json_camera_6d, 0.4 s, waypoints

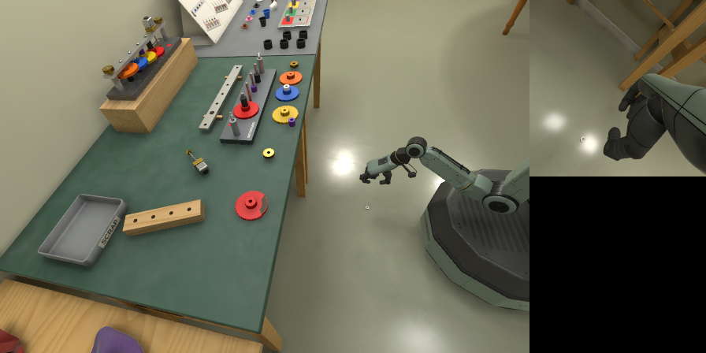R 520 31 1261, 15 61 78, -97 -6 24, 24, tips 22 25 129, 23 83 130, 8 53 89, -13 48 80. Base. Camera 1310, -15 -61 -78
{"arm": {"position": [0.520, 0.031, 1.261], "rotation": [-0.191, 0.790, -0.582, -0.969, -0.059, 0.238], "gripper": 0.024, "thumb": [0.022, 0.025, 0.129], "index": [0.023, 0.083, 0.130], "middle": [0.008, 0.053, 0.089], "ring": [-0.013, 0.048, 0.080]}, "base": [0.000, 0.000, 0.000]}

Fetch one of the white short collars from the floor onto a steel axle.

{"arm": {"position": [0.533, 0.078, 1.317], "rotation": [-0.191, 0.792, -0.580, -0.970, -0.062, 0.235], "gripper": 0.019, "thumb": [0.022, 0.030, 0.128], "index": [0.023, 0.080, 0.130], "middle": [0.008, 0.053, 0.090], "ring": [-0.013, 0.048, 0.081]}, "base": [0.000, 0.000, 0.000]}
